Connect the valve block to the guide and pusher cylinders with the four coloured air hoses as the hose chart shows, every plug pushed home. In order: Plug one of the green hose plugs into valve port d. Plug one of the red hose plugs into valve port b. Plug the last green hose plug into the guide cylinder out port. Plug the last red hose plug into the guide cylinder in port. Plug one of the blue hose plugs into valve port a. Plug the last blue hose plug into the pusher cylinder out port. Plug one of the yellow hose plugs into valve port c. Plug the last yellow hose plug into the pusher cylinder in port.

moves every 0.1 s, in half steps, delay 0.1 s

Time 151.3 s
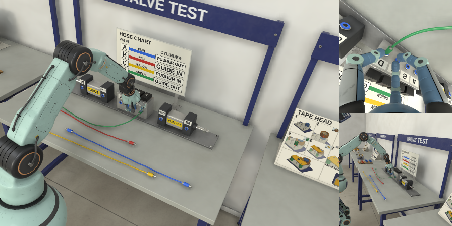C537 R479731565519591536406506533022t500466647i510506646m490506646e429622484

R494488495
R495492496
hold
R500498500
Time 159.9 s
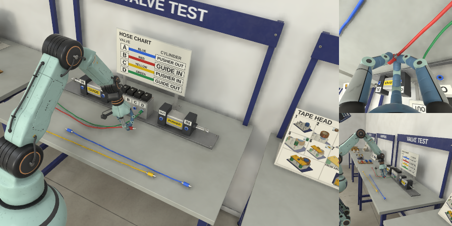C537 R474736534532595503498498600007t500485648i506508646m493508647e423615479

hold
hold
R498498506500496500500
R493498512500490500500
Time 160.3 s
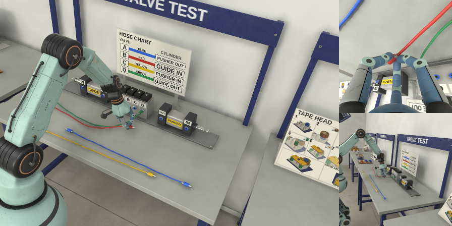C537 R473736535532595503496498600007t500485648i506508646m493508647e423615479

R490496520500484500500
R486496525500480500500
R485496526500476500500
R485496529502474501500
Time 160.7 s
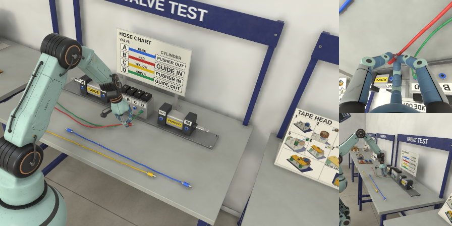C537 R471735539531595507483498598007t500485648i506508646m493508647e422615479

R486496532502474501500
R486498532500474500500
R487500530500474500500
R488500529500472500500
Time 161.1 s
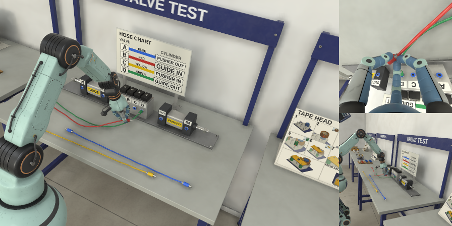C537 R467734546529595514463498593007t500485648i506508646m493508647e421616481

R490498527500472500500
R490498527502474501500
R491498528502474501500
R492500527500474500500
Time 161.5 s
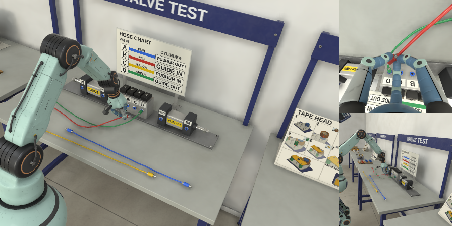C537 R465734553525595519445497584007t500485648i506508646m493508647e421617482

R492502524500474500500
R493502522500472500500
R496502519500472500500
R495502516500474500500
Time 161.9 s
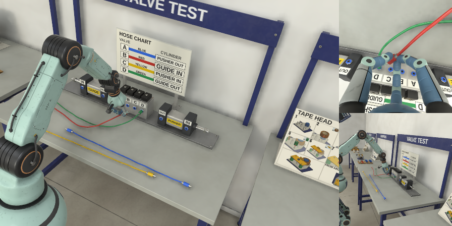C537 R463734558521595524429498570007t500485648i506508646m493508647e422618484

R495504516499474502500
R496504515499474502500
R498506516499474502500
R498506516499474502500
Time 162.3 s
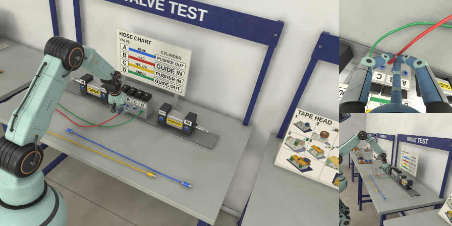C537 R462735562515595527416498555007t500485648i506508646m493508647e423620485

R497506518500472500500
R497508520500472500500
R500512527499474502500
R500514533499478502500
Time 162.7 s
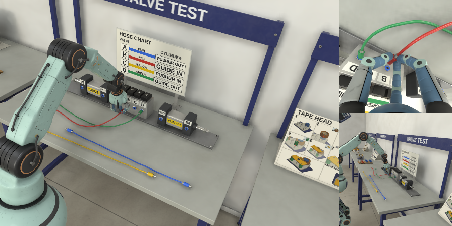C537 R461737566509595528407498536007t500485648i506508646m493508647e425624488

R502514534499486502500
R503512532502494501500
R504508525
R505504516500500500500
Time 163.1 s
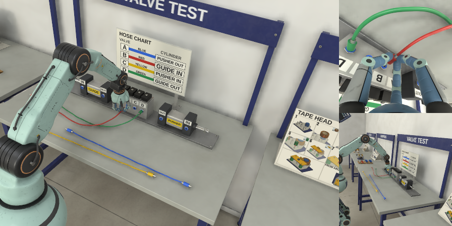C537 R462740573505596529404497528007t500485648i506508646m493508647e427630492

hold
hold
R500500500
hold
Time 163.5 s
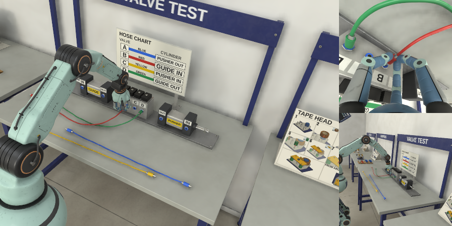C537 R462740575506596529404497528007t500485648i506508646m493508647e427630493

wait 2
R502500501501498498500
R500502503
R500504503501498498500
R502504504
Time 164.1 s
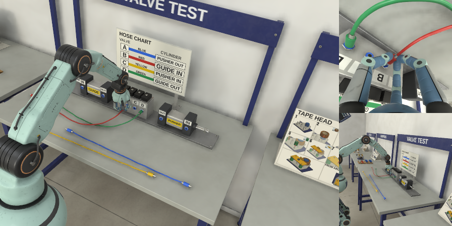C537 R462740575506595529404498527007t500485648i506508646m493508647e427631493

R503502502502498501500
R502500501503498500500
R502500501
R500500503
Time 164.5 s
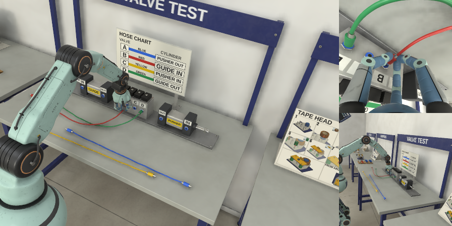C537 R463741576506595531403498526007t500485648i506508646m493508647e427631493

hold
hold
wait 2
R502500501
R502500504
